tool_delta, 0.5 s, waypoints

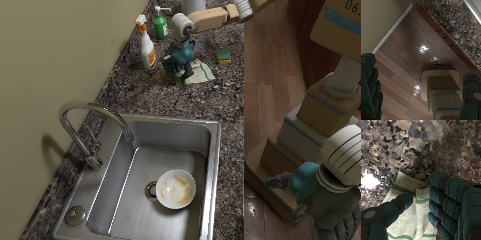R -62 743 921, -11 99 13, -64 -17 75, 30, tips 0 -29 180, 43 27 184, 14 27 184, -14 27 184, -43 27 184. L 252 613 199, 0 100 0, -58 0 82, 156, tips 0 97 180, 43 -93 183, 14 -93 183, -14 -93 183, -43 -93 183. Camera 1650, -6 77 64, 100 8 0

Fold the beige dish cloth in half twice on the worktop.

R500499506500500500501t500499500i500500500m500500500r500500500l500500500 L500500500500500500500
